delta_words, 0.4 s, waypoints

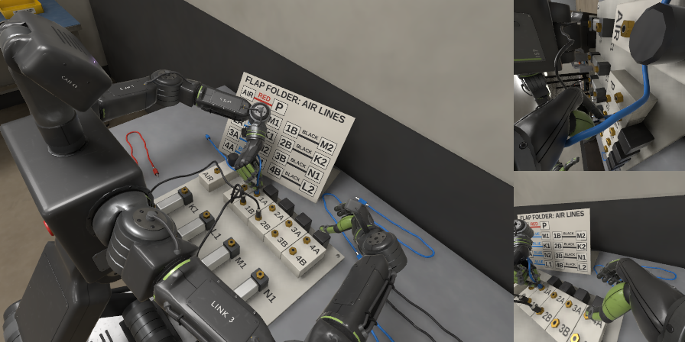R 229 668 496, -52 73 44, 64 -1 76, 60, tips 15 10 125, 21 84 125, 4 85 125, -12 85 122, -28 87 110. L 41 741 666, 46 65 -60, 80 -1 60, 0, tips 12 -38 124, 17 -52 125, 7 -45 62, -10 -42 56, -22 -42 51. Base. Camera 826, 4 71 70, 100 -6 0

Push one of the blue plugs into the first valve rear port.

R right 1 away 1 tipaway 0 open 1t500500500i500500500m500501500r500500500 L left 2 down 12 away 2 tipaway 1 tipleft 1t506472487i506527486m500500500r500500500l500500500 B500500500
